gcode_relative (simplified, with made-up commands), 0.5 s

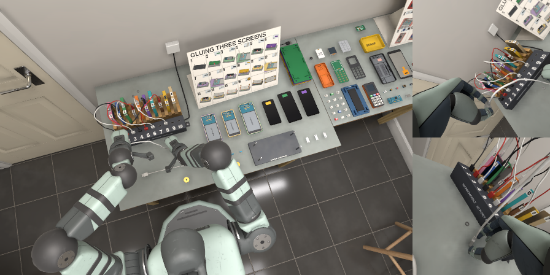R 493 -3 29, 3 8 -100, 95 30 5, 11, tips 12 22 104, 13 55 105, 5 37 62, -8 34 56. L 482 138 299, 0 14 -99, -100 0 0, 6, tips 12 -25 105, 13 -49 105, 5 -38 53, -9 -37 47. Base. Camera 183 -53 1253, 25 -9 -96, -28 -96 2

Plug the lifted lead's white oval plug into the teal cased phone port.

T1 G91 G1 X-0.4 Y2.5 Z0.0 A-0.1 B0.0 C0.5 S11.1
T2 G91 G1 X0.1 Y-0.4 Z0.0 A0.0 B0.0 C0.0 S0.0
